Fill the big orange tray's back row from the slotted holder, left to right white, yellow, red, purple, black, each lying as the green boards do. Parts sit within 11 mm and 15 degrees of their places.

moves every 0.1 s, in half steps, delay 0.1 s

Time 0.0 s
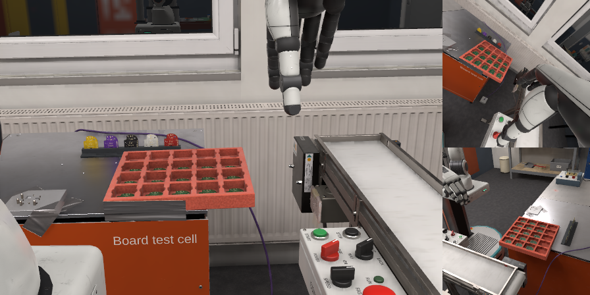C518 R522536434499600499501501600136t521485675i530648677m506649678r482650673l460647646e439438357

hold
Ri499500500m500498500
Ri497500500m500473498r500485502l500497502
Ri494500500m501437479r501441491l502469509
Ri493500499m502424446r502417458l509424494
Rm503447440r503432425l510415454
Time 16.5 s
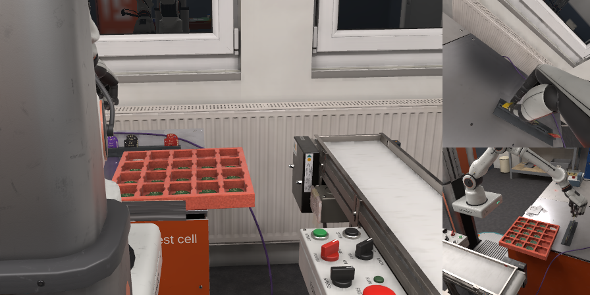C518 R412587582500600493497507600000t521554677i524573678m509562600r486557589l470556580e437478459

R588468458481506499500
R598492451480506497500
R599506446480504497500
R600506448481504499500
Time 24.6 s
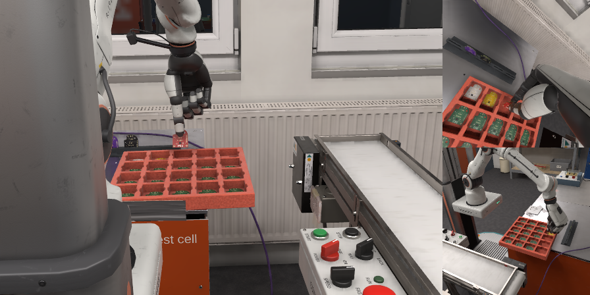C518 R474589559500592462507538592000t522557677i523576679m509562597r486558586l470557578e459477457

R503510489
R501502496
hold
hold
R500516492
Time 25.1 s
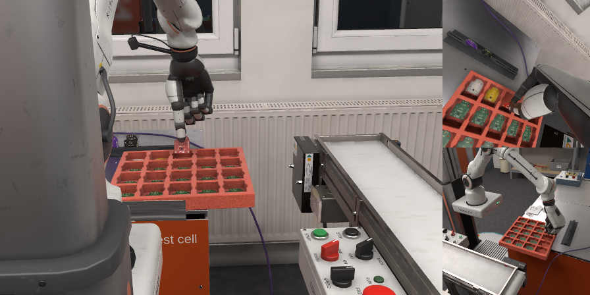C518 R474590558501592461507539592000t522557677i523576679m509562597r486558586l470557578e459477458

R501530487
R501534487
R502522491
R500510494
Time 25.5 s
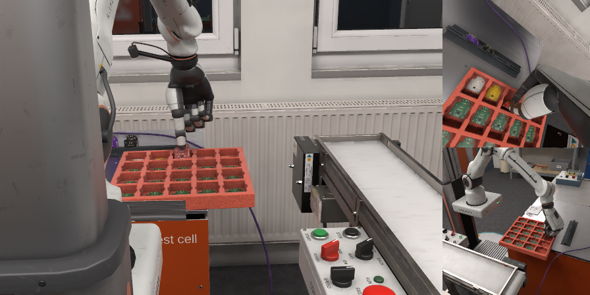C518 R475596556501592460506540592000t522557677i523576679m509562597r486558586l470557578e459478458

hold
R499498498
hold
Rt500503499i500497499
R500498500t500501500i500499500
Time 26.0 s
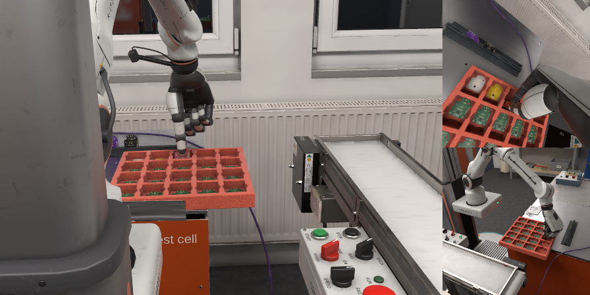C518 R475597555501592461507539592000t522557677i523576679m509562597r486558586l470557578e459477458

Rt500499500i500501500
R500498500t500499500i500501500
R500498500t500498500i500502500
R501498502t500497500i500503500
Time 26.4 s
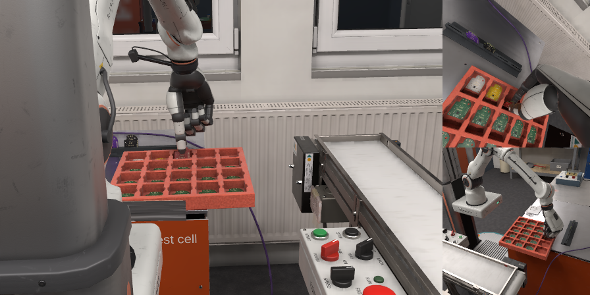C518 R475597556501592461507539592000t521555677i523578679m509562597r486558586l470557578e459478459

R501496504t500495500i499505500m500500501r500500501l500500501
R501496504t500490499i499510499m500500503r500500503l500499502
Rt500488499i498512499m500499505r500498504l500498504
Rt500491500m500499505r500498504l500498504
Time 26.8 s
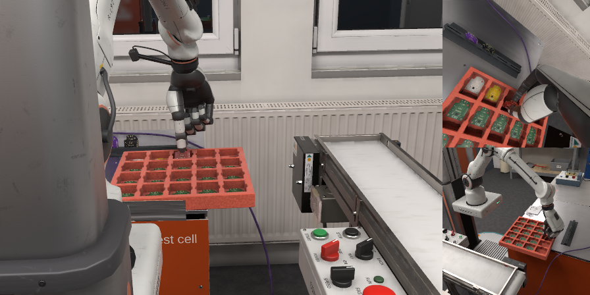C518 R475597557501592461506539592008t521545676i522587678m509562600r486557589l470556581e459478459

Rt500496500m500500503r500500503l500500503
Rm499501503r500500503l500500502
R500496500r500501502
R499494504l500500501
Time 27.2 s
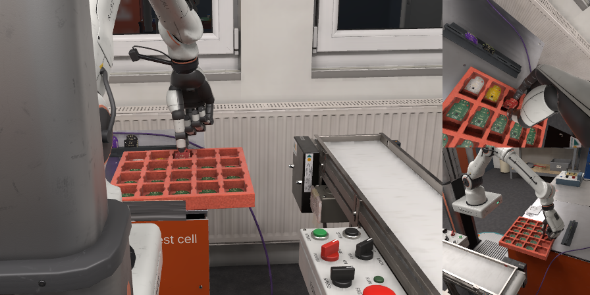C518 R475597557501592461507539592014t521542676i521592678m509562605r486557593l470555584e459478459

R498490509
R499482513
R494472516
R483458520
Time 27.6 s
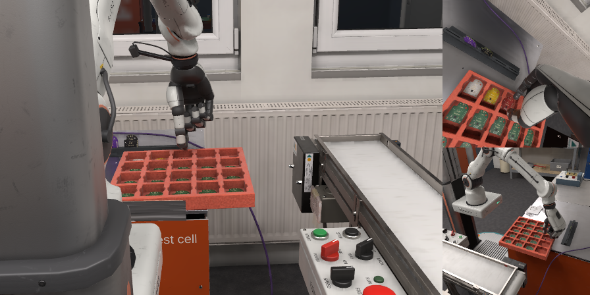C518 R474593560501592461507539592014t521542676i521592678m509562605r486557593l470556584e459479460

R467452522504500499500
R443458527511498501500
R425474530517494501500
R417488530521494502500
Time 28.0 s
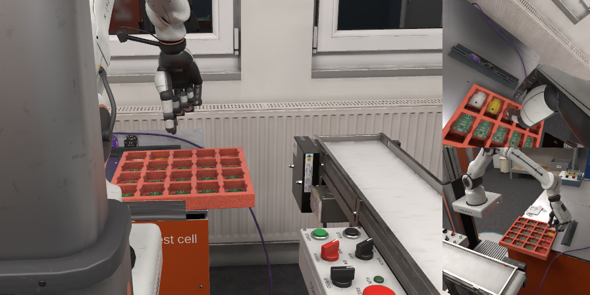C518 R463586566501594467505533594014t521542676i521592678m509562605r486557593l470556584e455477458

R415496531521494502500
R419500530521494502500
R420500532522494504500
R420498532522494504500
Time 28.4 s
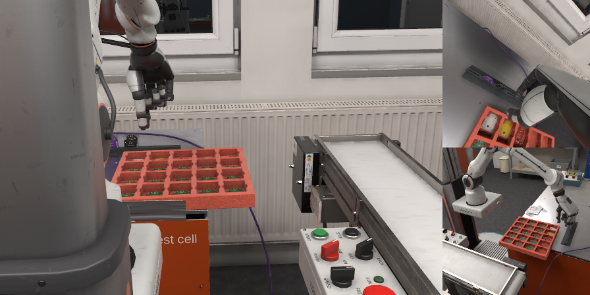C518 R445585574501598482500518598014t521542676i521592678m509562605r486557593l470556584e448475457

R419502530524494503500
R422506527524494503500
R432512524520494503500
R451518518511496503500
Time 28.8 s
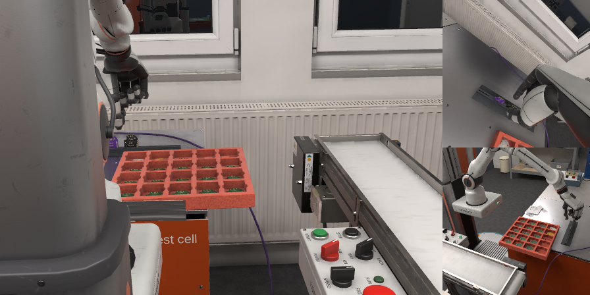C518 R428587582500600497495503600014t521542676i521592678m509562605r486557593l470556584e443476457

R470518513
R489510505
hold
R501498498
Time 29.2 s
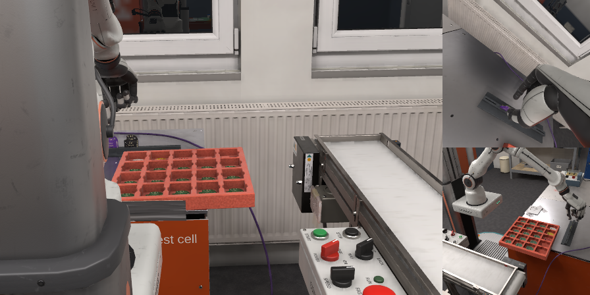C518 R424590583500600499494501600014t521542676i521592678m509562605r486557593l470556584e441477459

hold
R501502498t500504500i500497500
R501518498t500505500i500496500
R502530499i500496500
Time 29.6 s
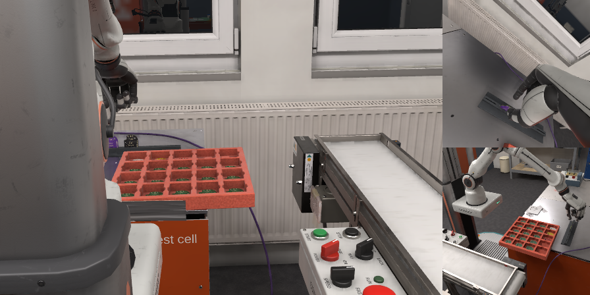C518 R424591583499600499494501600010t521545677i522590678m509562605r486557593l470556584e441478459

R502532499t500504500i501495500
R504522499t500504500i501495500
R503514497t500504500i500495500
R501506498t500504500i500495500
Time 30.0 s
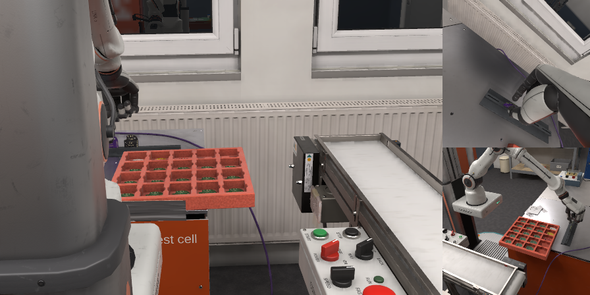C518 R425597583499600499494501600002t522550677i523584678m508562605r486557593l470556584e441480462

Rt500504500i500495500
Rt500504500i501495500
Rt500504500i501495500
Rt500504500i501495500
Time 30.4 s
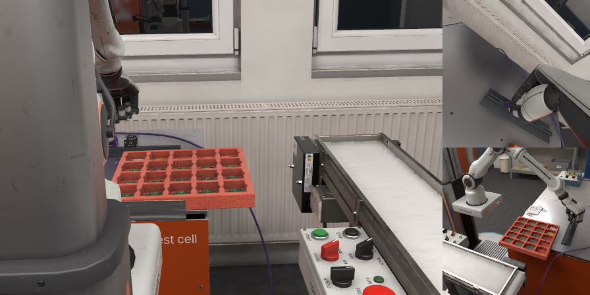C518 R424598583499600499494501600000t522554677i523578678m508562605r486557593l470556584e441480462

Rt499504500i500495500
Rt499500500i500499500
Rt500503499i500496498m500500498r500500499l500500499
R502492499m501500496r500500496l500501497
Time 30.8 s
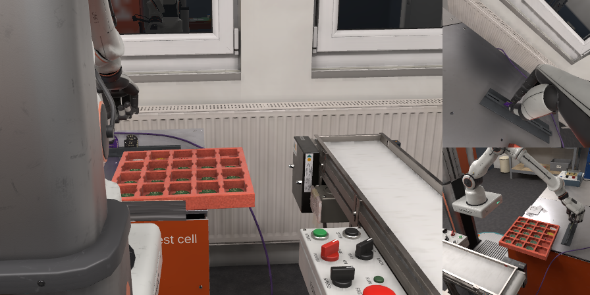C518 R424597583499600499494501600000t521556677i523576679m508562605r486557593l470556584e441480462

R502478499t501505499i501495499m501500495l501500496
R502456499498502499500m500500495r500500496l501501496
R502436499493504498500m500500496r500501497l500501497
R519432494489504499500r500501497
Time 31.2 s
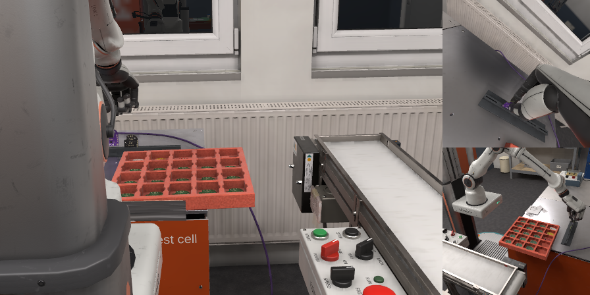C518 R425589583500600497496503600000t522556677i524575679m509562598r486558588l470557579e441478459

R546440485485502500500
R570458476485504500500
R583482470485504498500
R588498466485504498500
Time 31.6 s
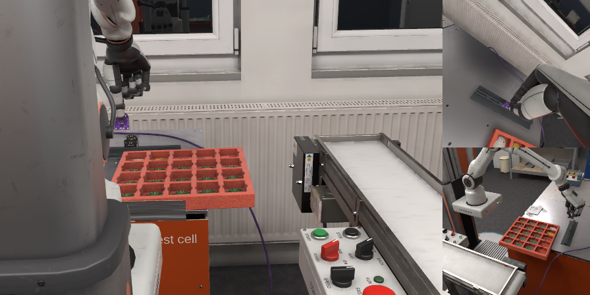C518 R438581578501599487499513599000t522556677i524575679m509562597r486558586l470557579e446475456

R588504464485504500500
R589506464487504498500
R592506465487504498500
R592506465485504498500
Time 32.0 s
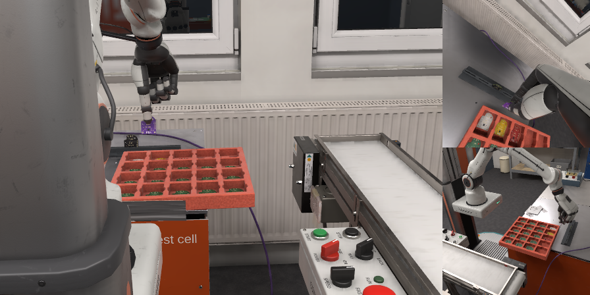C518 R458582570501597478502522597000t522556677i524575679m509562597r486558586l470557579e453474455

R588506466485504498500
R588508466487502498500
R588510466487502498500
R581518470485504498500
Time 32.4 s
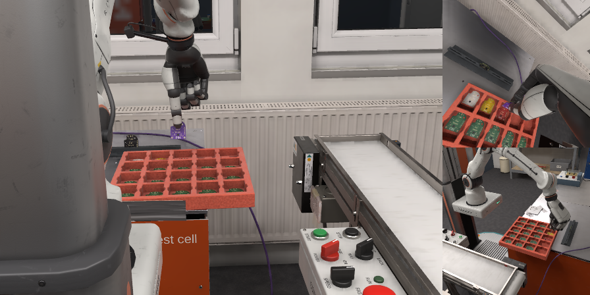C518 R477584563501595468504532595000t522556677i524575679m509562597r486558586l470557579e460475456

R567524479485504498500
R549526484489502497500
R534524488
R516516491
